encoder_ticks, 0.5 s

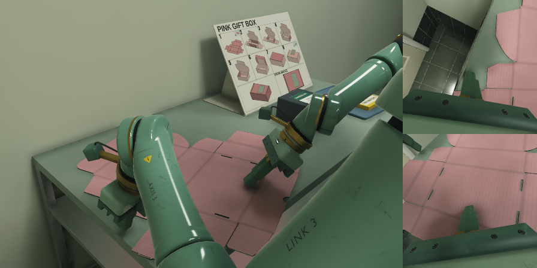R joints 63 31 -100 106 36 -51 66, 440 -10 839, 43 48 -76, 74 -67 0, 0. L joints 23 25 -20 99 53 -106 67, 507 273 845, 36 4 -93, 19 -98 3, 0. Torso joints 369. Base. Camera 42 533 1290, 64 -62 -45, -70 -72 1
2767,2397,912,3249,2462,1466,2793,0,2307,2329,1819,3179,2656,837,2810,0,369,0,0,2048

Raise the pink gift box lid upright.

2766,2395,912,3245,2462,1468,2793,0,2303,2287,1837,3168,2683,708,2948,0,369,0,0,2048
